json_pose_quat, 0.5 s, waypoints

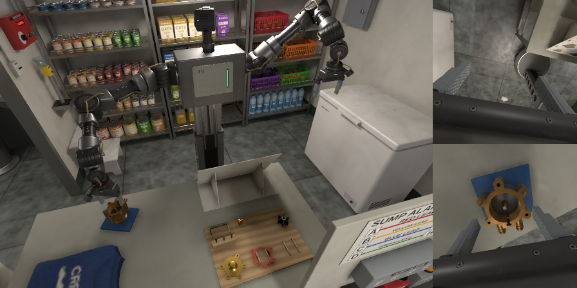R 464 -599 146, 0 0 -100, -37 -93 0, 89. L 370 518 481, 0 0 -100, 0 -100 0, 110. Base. Camera 1244 -265 1023, -76 18 -63, 26 97 -4
{"right": {"position": [0.464, -0.599, 0.146], "rotation": [0.000, -0.982, 0.190, 0.000], "gripper": 0.089}, "left": {"position": [0.370, 0.518, 0.481], "rotation": [0.000, 1.000, 0.000, 0.000], "gripper": 0.110}, "base": [0.000, 0.000, 0.000]}

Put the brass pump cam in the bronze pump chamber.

{"right": {"position": [0.464, -0.599, 0.148], "rotation": [0.000, -0.799, 0.601, 0.000]}, "base": [0.000, 0.000, -0.001]}
